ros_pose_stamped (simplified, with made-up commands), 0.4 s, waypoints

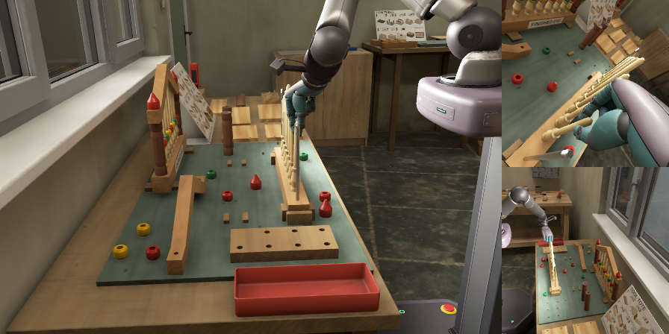R 448 -33 218, 1 -3 -100, 30 -95 4, 1, tips 16 34 125, 17 56 126, 7 45 63, -10 43 56, -22 42 51. Base. Camera 583 987 510, -2 -94 -35, -100 3 -3
pose: {position: {x: 0.4477, y: -0.0326, z: 0.2179}, orientation: {x: 0.989, y: 0.150, z: 0.003, w: 0.018}}
gripper: {position: 0.0011}
thumb: {thumb_x: 0.0156, thumb_y: 0.0345, thumb_z: 0.1246}
index: {index_x: 0.0170, index_y: 0.0559, index_z: 0.1258}
middle: {middle_x: 0.0065, middle_y: 0.0452, middle_z: 0.0626}
ring: {ring_x: -0.0103, ring_y: 0.0427, ring_z: 0.0557}
little: {little_x: -0.0220, little_y: 0.0416, little_z: 0.0509}
base: {forward: 0.0000, left: 0.0000, turn_left: 0.000}

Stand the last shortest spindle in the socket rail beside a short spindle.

pose: {position: {x: 0.4476, y: -0.0327, z: 0.2170}, orientation: {x: 0.989, y: 0.150, z: 0.002, w: 0.018}}
gripper: {position: 0.0133}
thumb: {thumb_x: 0.0155, thumb_y: 0.0244, thumb_z: 0.1239}
index: {index_x: 0.0158, index_y: 0.0672, index_z: 0.1252}
middle: {middle_x: 0.0065, middle_y: 0.0452, middle_z: 0.0646}
ring: {ring_x: -0.0103, ring_y: 0.0417, ring_z: 0.0577}
little: {little_x: -0.0220, little_y: 0.0406, little_z: 0.0519}
